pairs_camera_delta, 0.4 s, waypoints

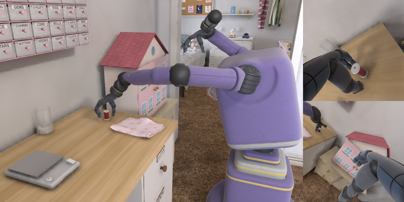R 236 -281 1402, 1 94 33, -93 -12 35, 83, tips 17 -11 104, 26 92 107, 7 92 107. L -222 65 1247, 1 95 31, 99 -5 12, 48, tips 17 -9 106, 26 -72 106, 7 -72 106. Camera 507, -1 -94 -33

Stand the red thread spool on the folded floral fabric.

R: position x=+0 y=+0 z=+0 rotation rx=+0.0 ry=+0.0 rz=+0.1 | L: position x=-1 y=-3 z=+7 rotation rx=+0.1 ry=+0.3 rz=+0.6 grip=+1 thumb thumb_x=+0 thumb_y=+0 thumb_z=+0 index index_x=+0 index_y=-1 index_z=+0 middle middle_x=+0 middle_y=-1 middle_z=+0
